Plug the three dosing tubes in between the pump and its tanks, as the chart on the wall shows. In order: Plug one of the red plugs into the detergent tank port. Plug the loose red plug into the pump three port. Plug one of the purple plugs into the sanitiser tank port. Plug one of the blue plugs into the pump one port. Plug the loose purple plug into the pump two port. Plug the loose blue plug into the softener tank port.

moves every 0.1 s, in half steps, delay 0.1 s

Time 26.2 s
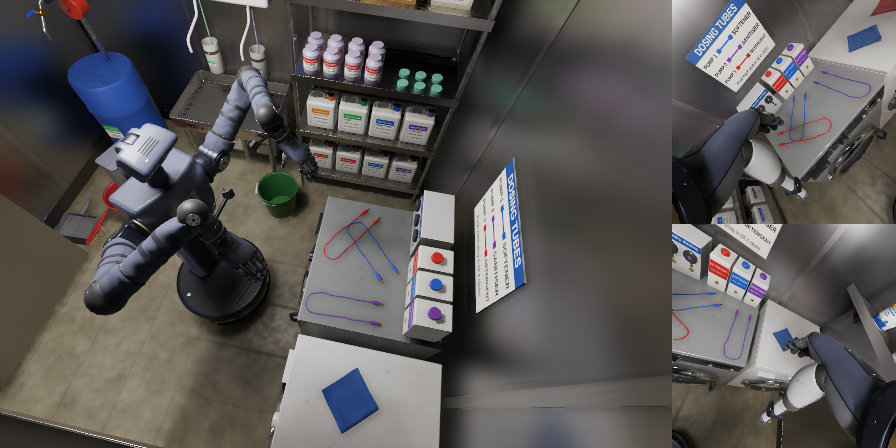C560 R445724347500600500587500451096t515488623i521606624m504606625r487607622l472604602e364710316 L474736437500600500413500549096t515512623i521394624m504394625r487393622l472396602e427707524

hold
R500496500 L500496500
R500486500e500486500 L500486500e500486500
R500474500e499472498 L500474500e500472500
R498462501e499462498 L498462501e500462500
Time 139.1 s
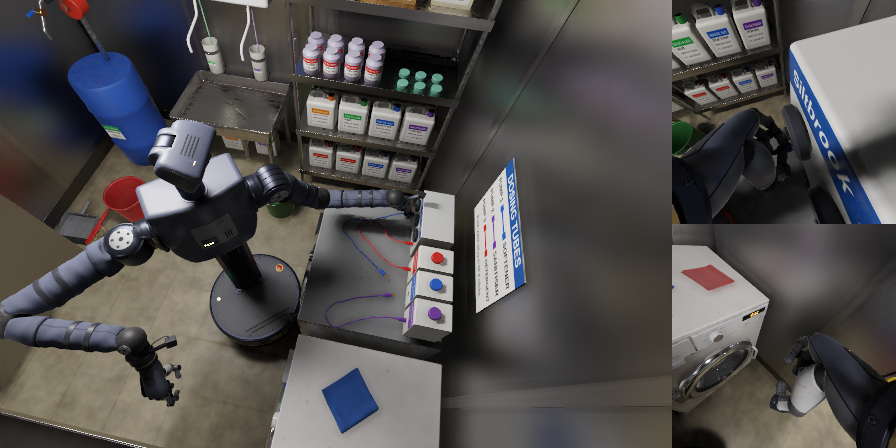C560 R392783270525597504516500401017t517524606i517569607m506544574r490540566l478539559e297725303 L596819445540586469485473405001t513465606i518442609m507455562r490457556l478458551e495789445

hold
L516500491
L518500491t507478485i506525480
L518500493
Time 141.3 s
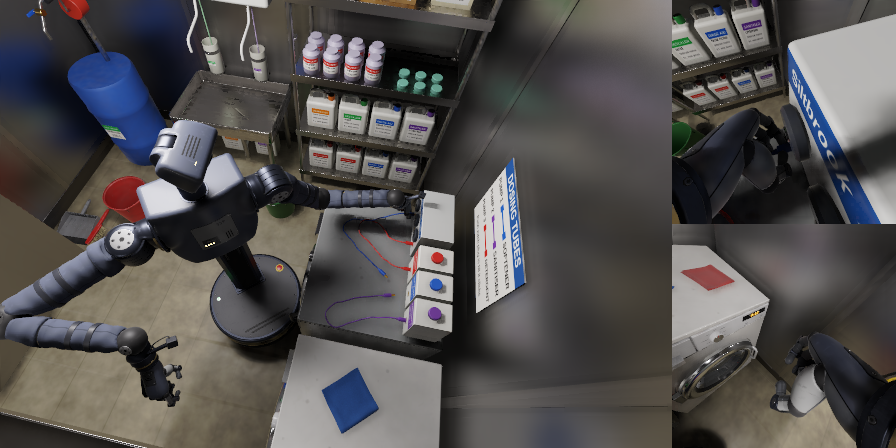C560 R393783270525597504516500401017t517524606i517569607m506544574r490540566l478539559e297725303 L596819445540586469484473405002t514465606i518441610m507455562r490457556l478458551e494789445

Lt500505502i500496500
Lt501510502i499489499m500501505r500502504l500501504
Lt502507501i499490498m500502507r500501504l500501503
Lt502504499i499495498m500501508r500502507l501502506
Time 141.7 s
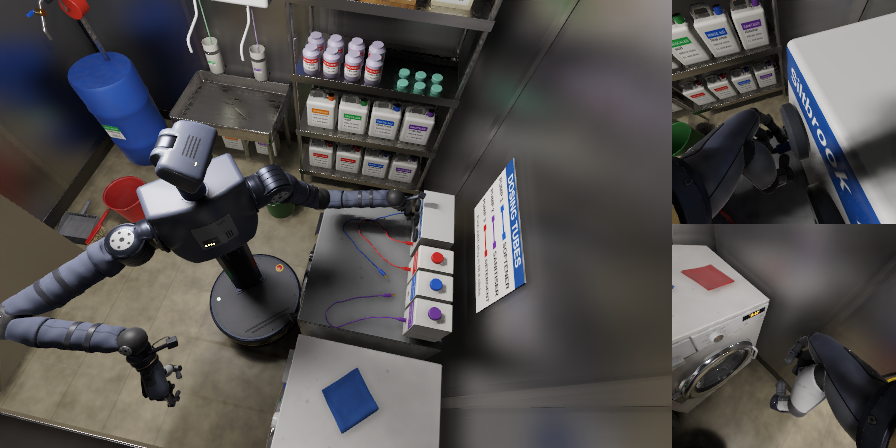C560 R393783270525597504516500401017t517524606i517569607m506544574r490540566l478539559e297725303 L596819445540586468484473405011t514471607i518435609m507455563r490458557l478459552e494789445

Lm500500506r500500504l501501503
Li500502500m500500505r500500504l500500503
Lt501500500r500500502l500500502
Lr500500502
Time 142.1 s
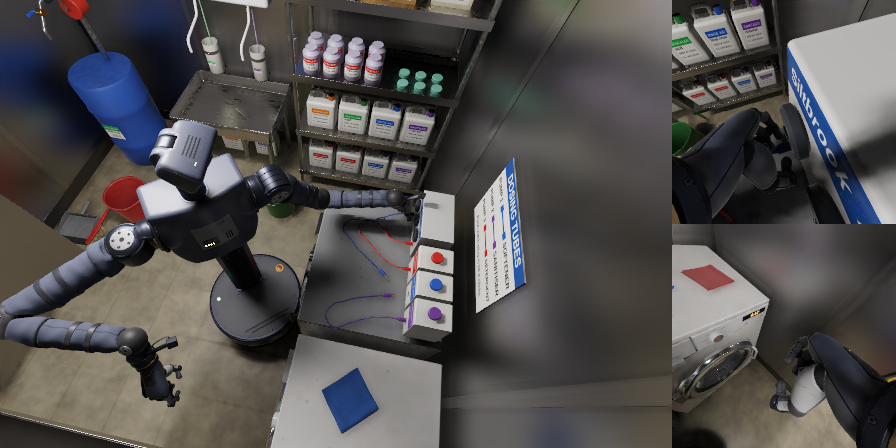C560 R393783270525597504516500401017t517524606i517569607m506544574r490540566l478539559e297725303 L596819445540586468484473405017t516475606i517430608m507456572r490459563l478460557e494789445

hold
Lr500500501l501500501
L494500500r500501501
L490500503500498500500
L486498505r500501501
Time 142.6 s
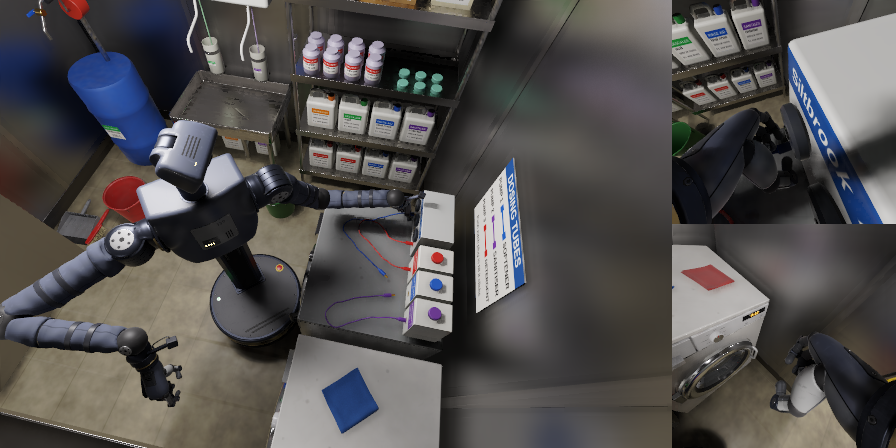C560 R393783270525597504516500401017t517524606i517569607m506544574r490540566l478539559e297725303 L596819445540586468484473405016t517475606i517431608m507457574r490459565l479461559e494789445

L484498505
L486500503
L490500501
L494500500
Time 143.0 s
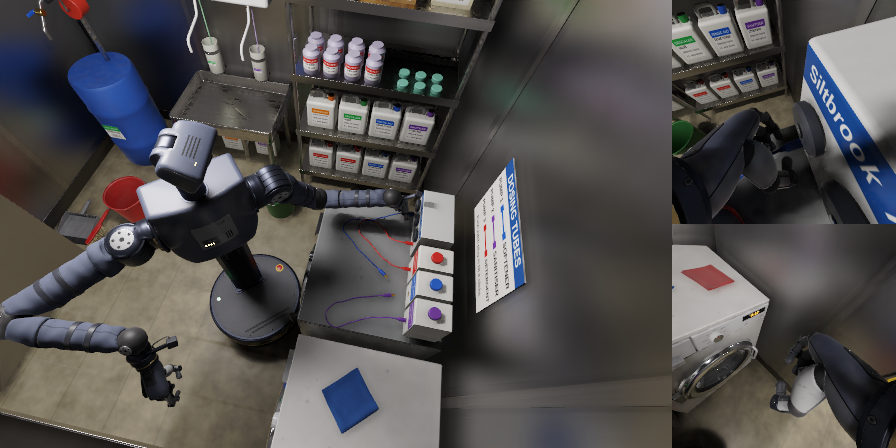C560 R393783270525597504516500401017t517524606i517569607m506544574r490540566l478539559e297725303 L593819446540586469485473405016t517475606i517431608m507457574r490460566l479460559e491791445

hold
hold
hold
Lt500495500i500505500
hold
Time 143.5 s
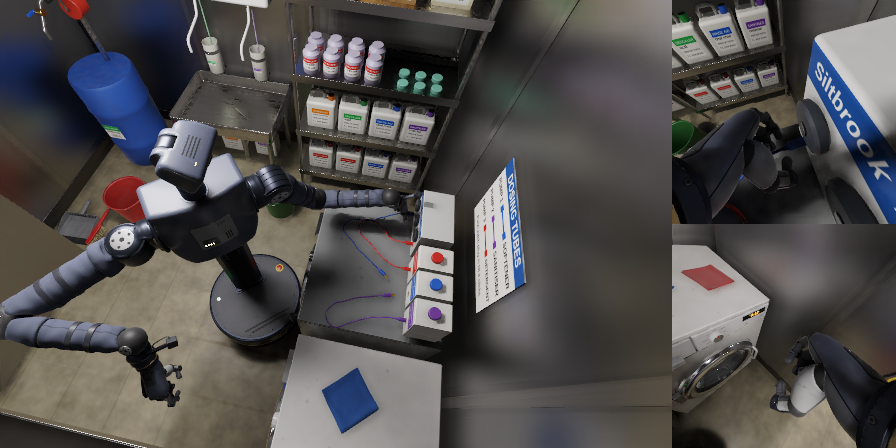C560 R393783270525597504516500401017t517524606i517569607m506544574r490540566l478539559e297725303 L592819446540586469485473405016t517475606i517431608m507457574r490460566l479460559e491791446

Li500505500
Li500505500
Lt500499500i500505500
Lt500498500i500505500
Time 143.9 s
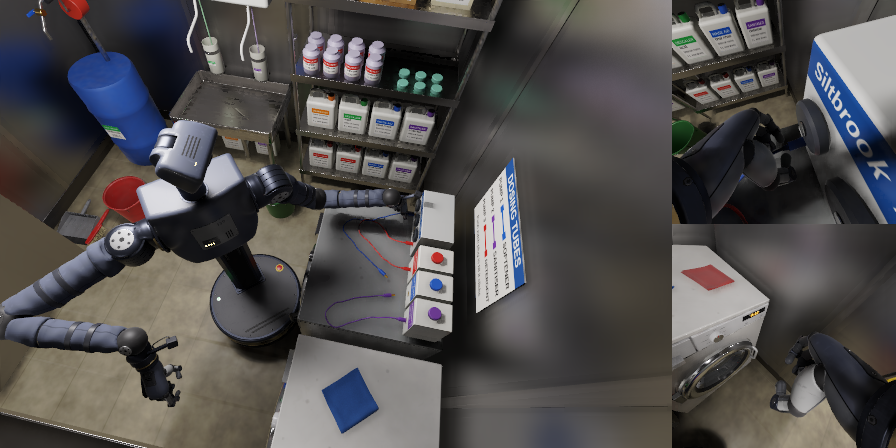C560 R393783270525597504516500401017t517524606i517569607m506544574r490540566l478539559e297725303 L592819446540586469485473405008t517470606i518438608m507457574r490460566l479460559e491791446

Lt501497500i501505500
Lt501496500i501505500
Lt500496500i501505500
Lt500496500i500503500
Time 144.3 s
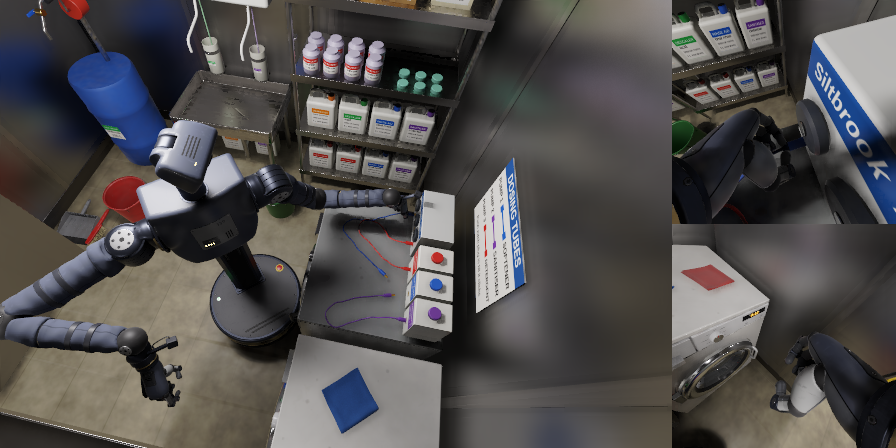C560 R393783270525597504516500401017t517524606i517569607m506544574r490540566l478539559e297725303 L592819446540586469485473405002t518467607i519444608m507457574r490460566l479460559e491791446

Li500500499
Lt500497500
Lt500497500
Lt500497500
Lt500497497i500504498
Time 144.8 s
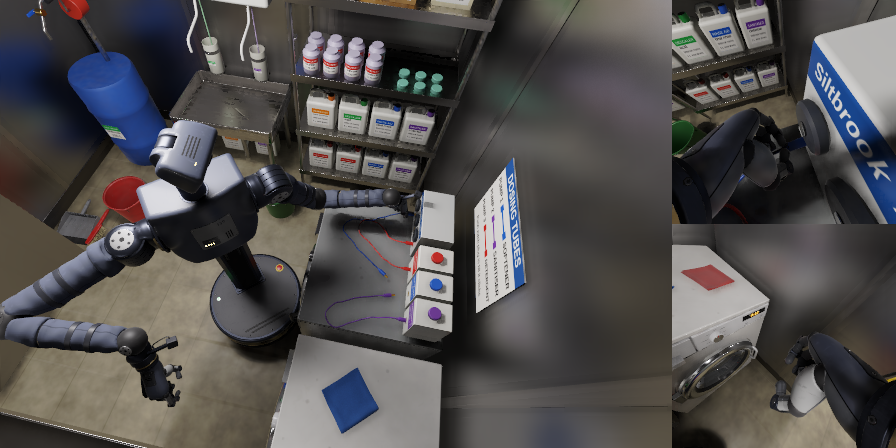C560 R393783270525597504516500401017t517524606i517569607m506544574r490540566l478539559e297725303 L592819446540586469485473405000t518462607i519444608m507457574r490460566l479460559e491791446

Lt502488492i503513492m500500497r500499498l500500498
Lt503480485i505520485r500500497
Lt503477483i505522483m500500497l501500497
Lm500500497r500500497
L504500500t504477483m500500497r500500497l501499498
